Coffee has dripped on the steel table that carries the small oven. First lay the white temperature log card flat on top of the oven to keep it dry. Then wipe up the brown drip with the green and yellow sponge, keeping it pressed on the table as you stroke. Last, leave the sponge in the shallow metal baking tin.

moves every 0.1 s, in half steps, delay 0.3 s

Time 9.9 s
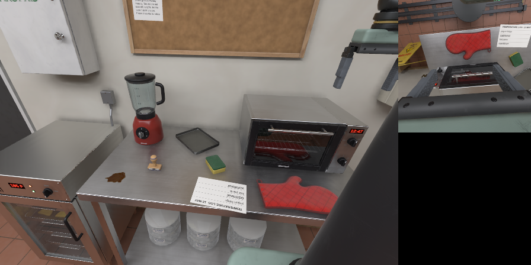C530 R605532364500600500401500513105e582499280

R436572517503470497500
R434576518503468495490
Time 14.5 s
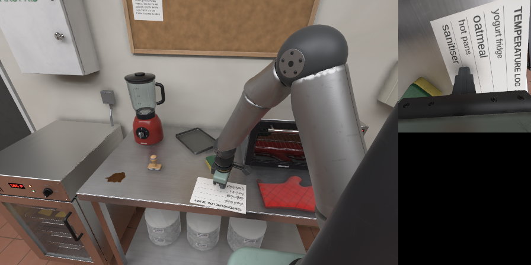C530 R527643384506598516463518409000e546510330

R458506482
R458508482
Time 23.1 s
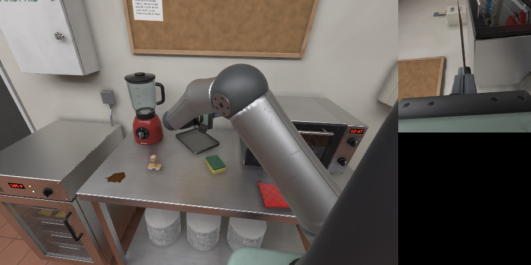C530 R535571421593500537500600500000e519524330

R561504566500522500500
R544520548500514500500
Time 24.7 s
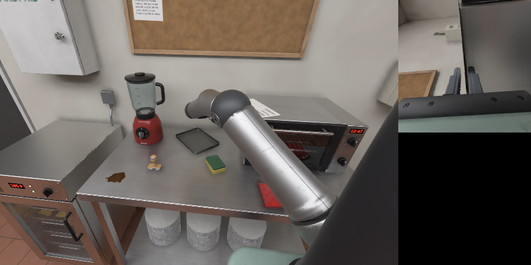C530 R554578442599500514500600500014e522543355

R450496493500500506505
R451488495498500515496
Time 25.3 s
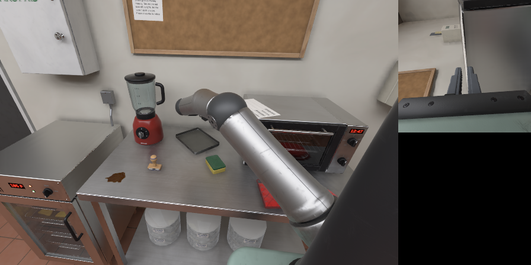C530 R544577441599508514492600499010e519545354

R519480503495500535500
R530488502495500535500
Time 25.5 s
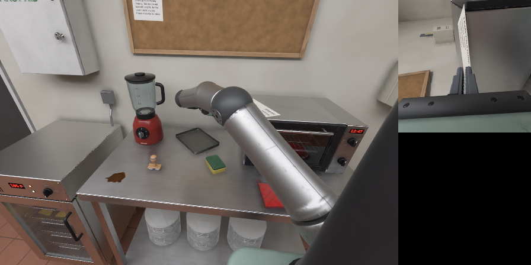C530 R544574441597521514480598497003e522541353

R545494504495500535500
R556502508495500535500
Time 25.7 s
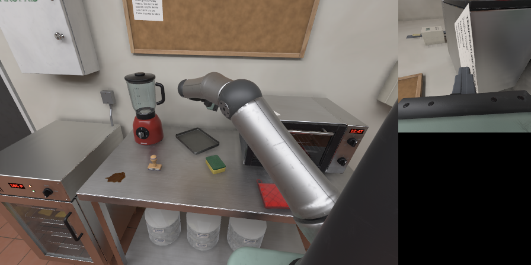C530 R546571441593534513467594495000e526536352

R560504509495500536500
R560504509495500536500
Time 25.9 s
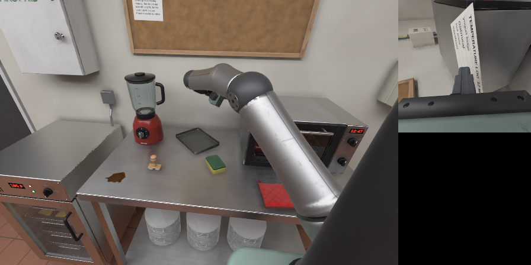C530 R550570442588546513454589493000e531532352

R560504507497500534500
R555506506496500530500
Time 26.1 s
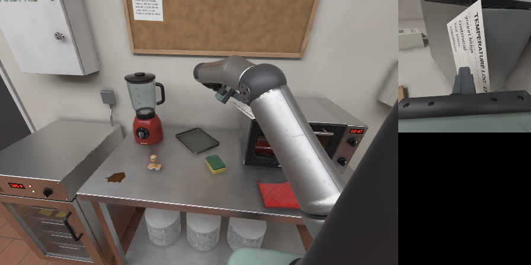C530 R556571443581558511443582492000e537528351

R540514504496500522500
R524524504498500515500
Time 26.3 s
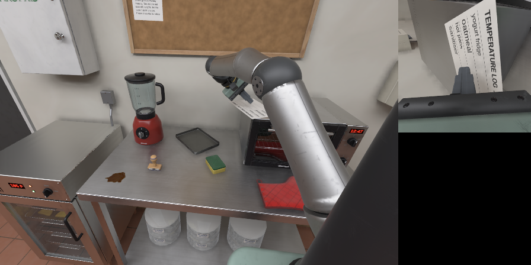C530 R563571443572568510432573490000e544524351

R509518502
hold
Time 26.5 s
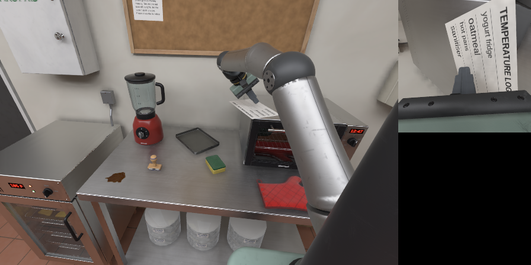C530 R569572444565576509425565489000e550521350

R500500500
hold
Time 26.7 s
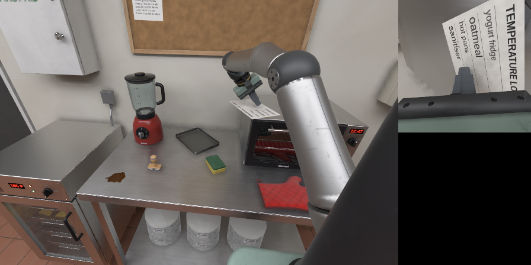C530 R571575444561579509422562489000e552521351

hold
hold
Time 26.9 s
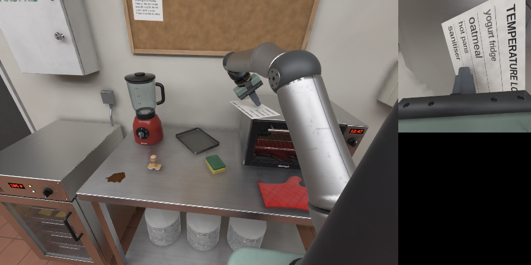C530 R571575444561579509422562489000e553521351

R500502500
R500508500
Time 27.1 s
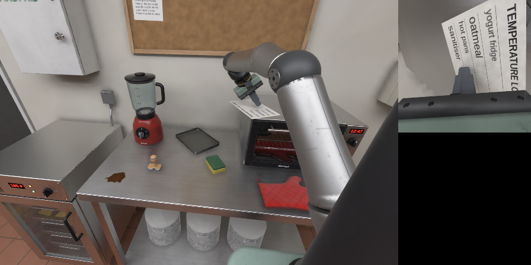C530 R571575444561579509422562489000e553521351

R500512500
R500512500
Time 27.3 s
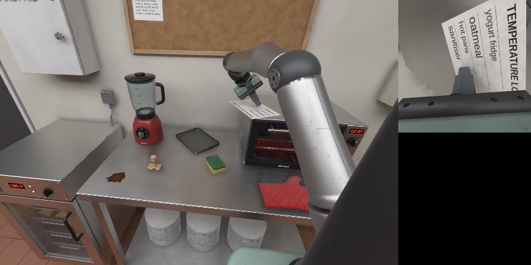C530 R571575444561579509422562489000e553521351

R500510500
R500510500
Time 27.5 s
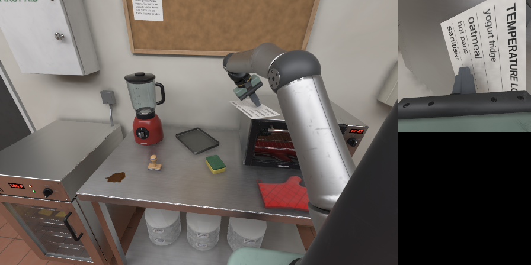C530 R571576444561579509422562489000e553521351

R500500500
hold
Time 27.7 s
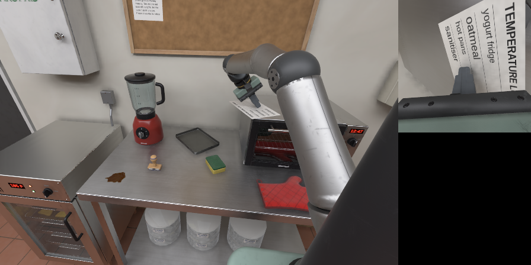C530 R571577444561579509422562489000e552521351

hold
hold
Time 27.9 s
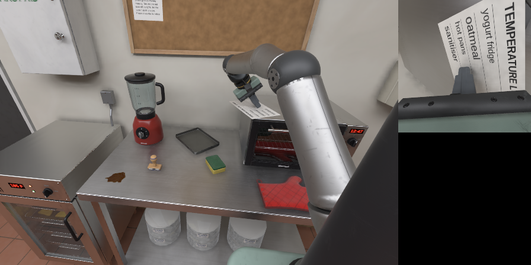C530 R571577444561578509422562489000e552521351

hold
hold
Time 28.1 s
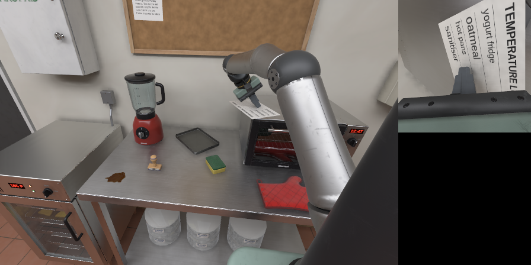C530 R571577444561579509422562489000e552521351

R500502500
R502506501
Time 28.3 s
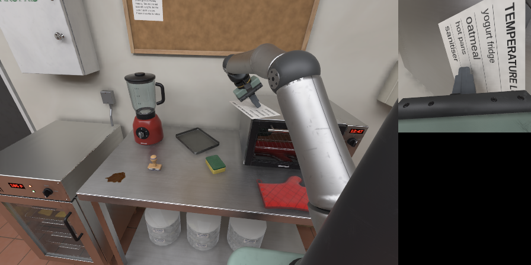C530 R571577444561579509422562489000e552521351

R513506503
R527504507
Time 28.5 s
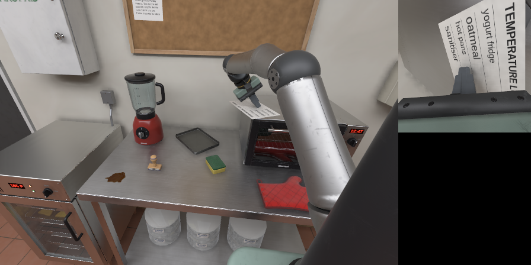C530 R571577444561579509422562489000e552521351

R542506509
R549506512
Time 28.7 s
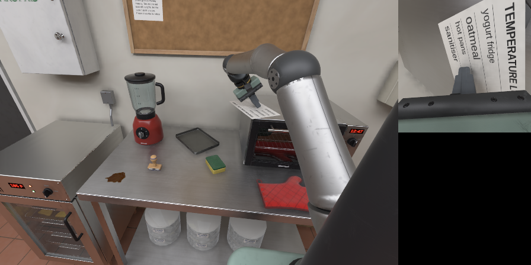C530 R571577444561579509422562489000e552521351

R553506513
R556506514
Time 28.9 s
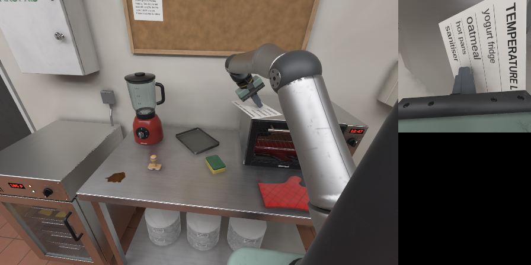C530 R574577445561579509422562489000e553521351

R553506513
R553506511
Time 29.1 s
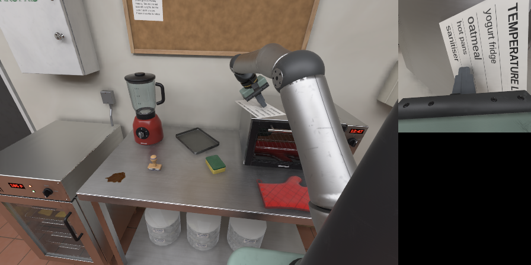C530 R580577446561579509422562489000e555521352

R553506513
R553506513
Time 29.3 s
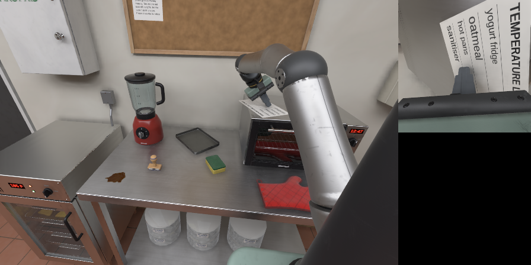C530 R585577448561579509422562489000e557521353

R553506513
R551506513
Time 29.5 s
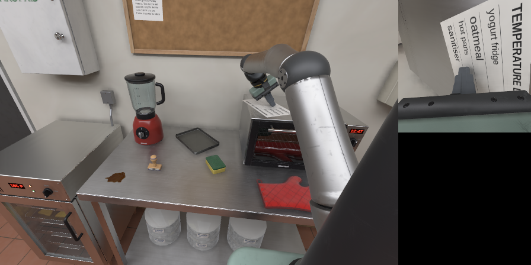C530 R591577449561579509422562489000e559521354

R545506513
R533506508
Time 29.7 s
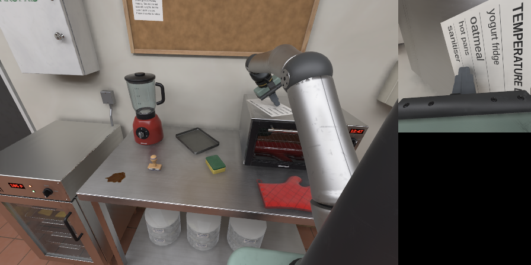C530 R596577450561579509422562489000e562522355

R520506505
hold
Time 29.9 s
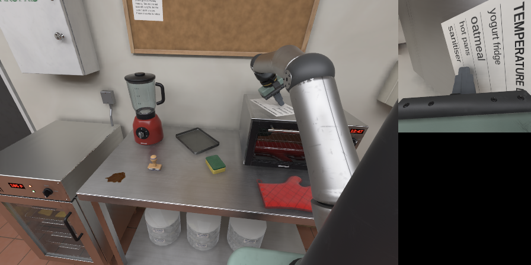C530 R602577451561579509422562489000e564523356

hold
hold
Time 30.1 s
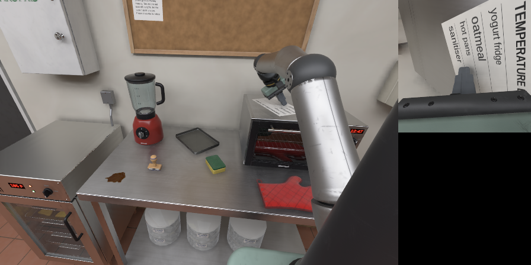C530 R604577452561579509422562489000e565523357

R502484501
R502464501
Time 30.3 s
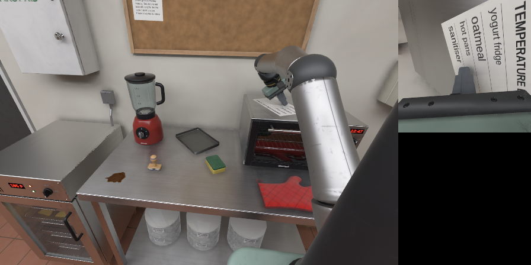C530 R605577452561579509422562489000e566523357

R500450500
R498454499
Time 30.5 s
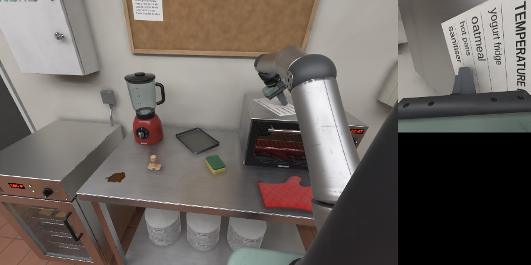C530 R605577452561579508422562489000e566523357

R498474501
hold
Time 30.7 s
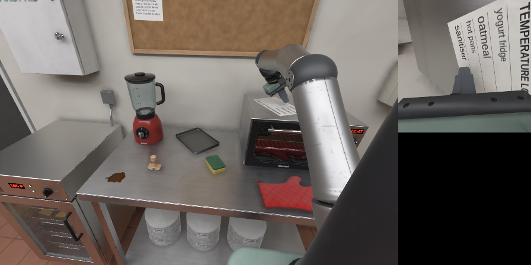C530 R605572452561579509422562489000e566523357

hold
R500500500
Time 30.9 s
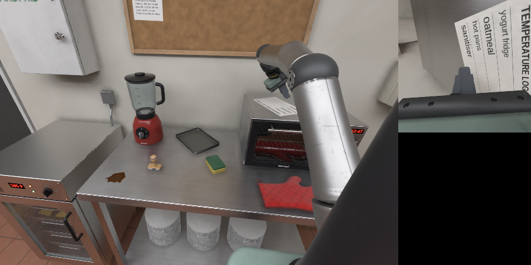C530 R605568452561579509422562489000e566523356

B500501500
B500509500
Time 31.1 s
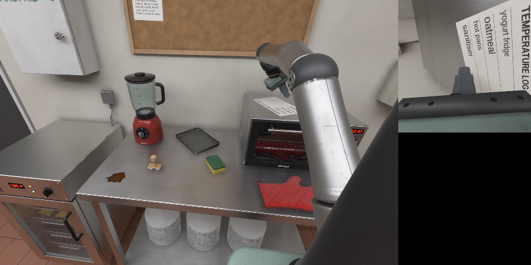C530 R605567452561579509422562489000e566523357

B500522500
B500537501
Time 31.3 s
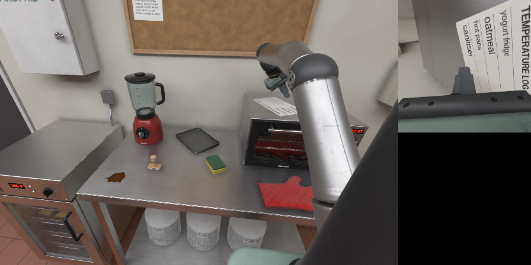C530 R605567452561579509422562489000e566523357

B499549501
B499555501
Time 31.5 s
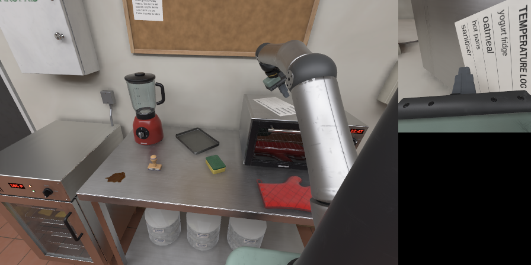C530 R603567452561579509422562489000e565523357

B500555501
B500550501
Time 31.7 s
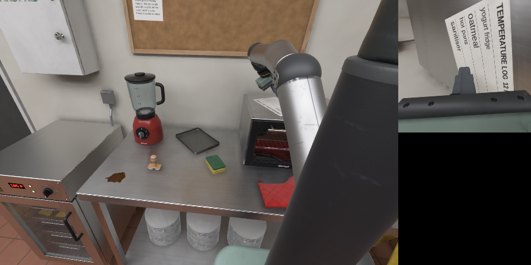C530 R593567454561579509422562489000e557523358

B500540500
B500526500
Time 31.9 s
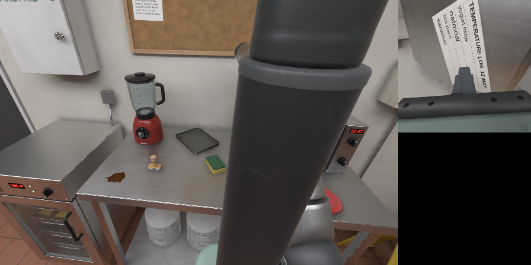C530 R580567455561579509422562489000e545523359

B500511500
hold
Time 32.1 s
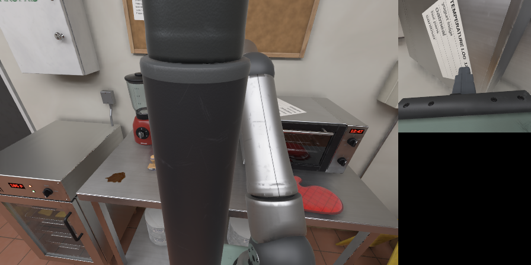C530 R569567457561579509422562489000e533523361

hold
R486504487498498507514 B500501500
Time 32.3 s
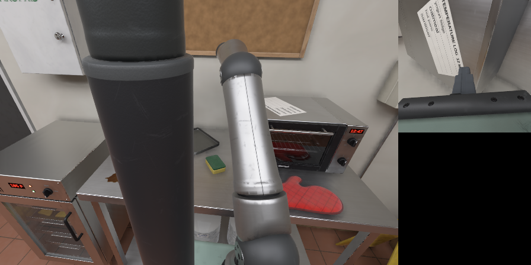C530 R564567457561579509422562489000e527523361

R468508473495496514538
R453512457496492522500
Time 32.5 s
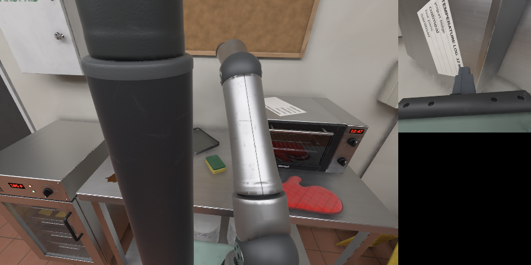C530 R565567457561579509422562489000e526523361

R444522445493490529540
R437532434492490531540
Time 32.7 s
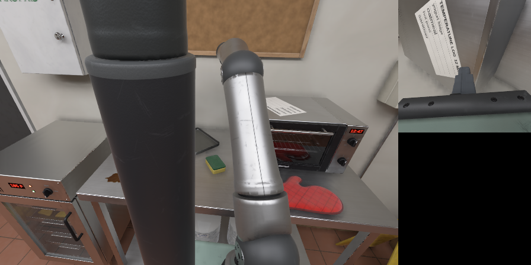C530 R563568455558581509420559487000e526522360

R433542435490490532540
R436554439490490532540
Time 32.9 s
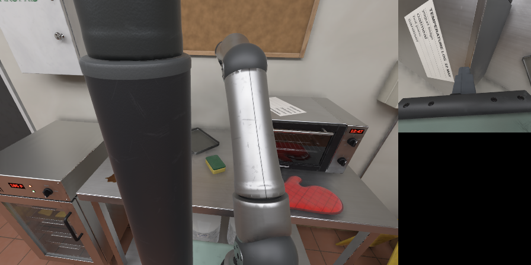C530 R557570450550586509416551483000e526518356

R439564442491490529540
R447574448494492524530
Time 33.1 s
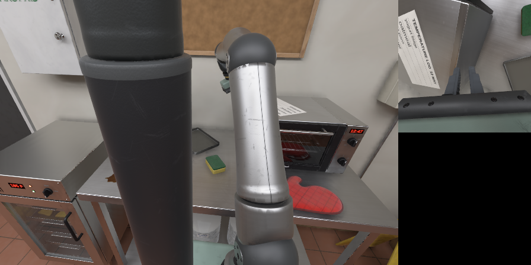C530 R549574443539592508411540478031e527513349

R453580455494494522500
R459586461495494520500
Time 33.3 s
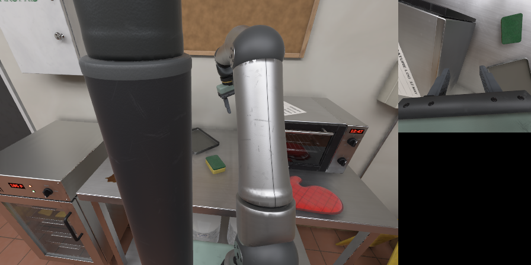C530 R542580436528596506408529473070e529510344

R466590466496494516500
R469592469495496514500
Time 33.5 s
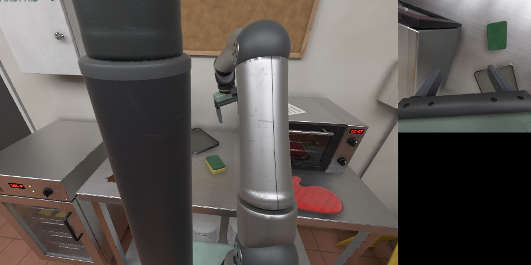C530 R537589430520598505407520470085e529508341

R472594472497496511500
R474592472497496511500
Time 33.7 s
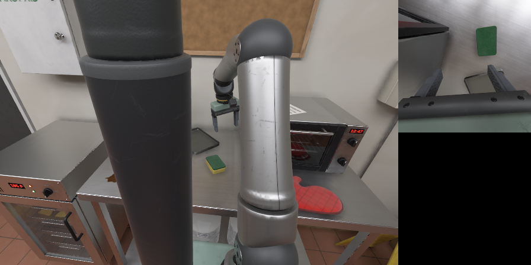C530 R532599426513599503406513468085e530508340

R474586474497496511500
R480568480498498509500
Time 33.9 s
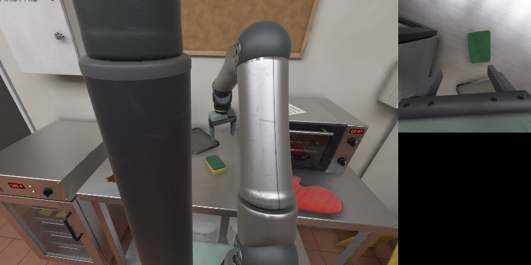C530 R529609423508600502406508466085e530508341

R486548485500498506500
R492524492
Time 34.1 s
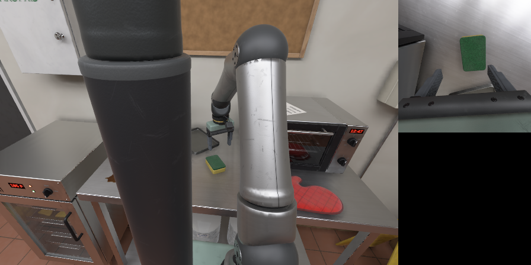C530 R526620420504600501407504465085e530510344

hold
hold
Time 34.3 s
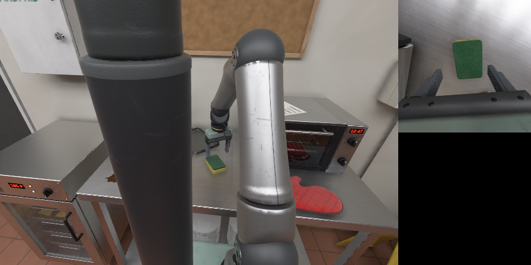C530 R524626418501600500407501464085e530511347

hold
hold
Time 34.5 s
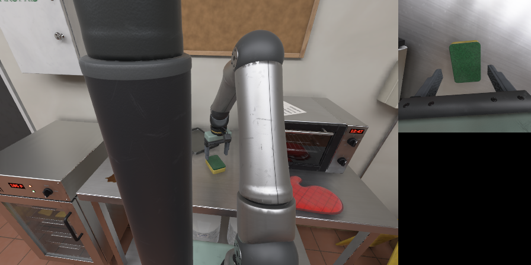C530 R523629417500600500407500463085e530512348

R500512500500500500503
R499526498500500500496
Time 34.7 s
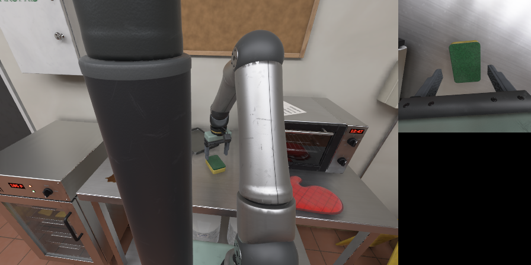C530 R523628417500600500407500463085e530512348

R497540497
R497544497
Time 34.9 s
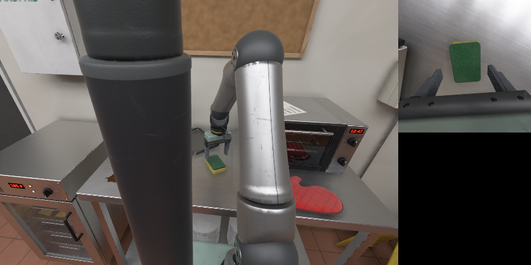C530 R523629417500600500407500463087e530512348

R497540497
R499530498
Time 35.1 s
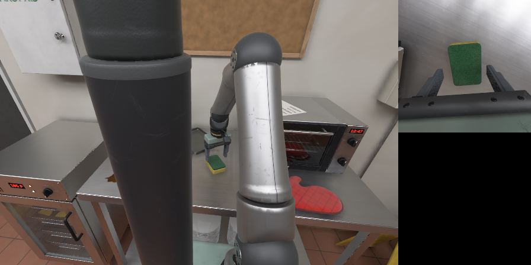C530 R523632417500600500407500463081e530513349

R499516498
R500504500500502500503
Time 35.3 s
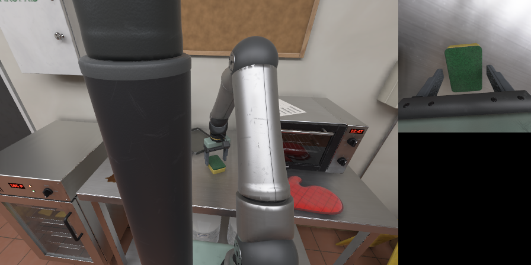C530 R523637417500600500407500463081e530515352

R500500500
R500500500500500500460
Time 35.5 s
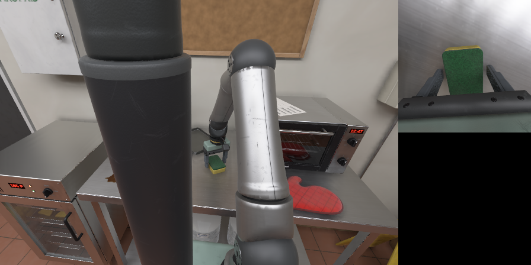C530 R523640416500600500407500463081e530516354

R500500500500498500460
R500500500500500500461
